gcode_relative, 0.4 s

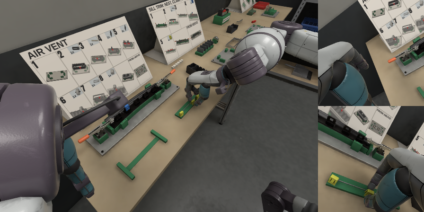R 622 55 29, 7 1 -100, 100 -1 7, 3, tips 21 41 153, 24 75 155, 9 54 93. L 580 531 184, 0 0 -100, -99 -17 0, 83, tips 21 14 152, 22 -126 154, 9 -54 93. Camera 353 483 493, 52 -46 -72, -66 -75 0

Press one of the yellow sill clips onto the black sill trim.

T1 G91 G1 X-0.1 Y0.3 Z6.6 A0.0 B0.0 C0.0 S0.0
T1 M100 (thumb) 0.6 1.9 -0.3
T1 M100 (index) 1.0 -3.4 -0.6
T2 G91 G1 X0.0 Y0.1 Z0.0 A0.0 B0.0 C0.0 S83.2
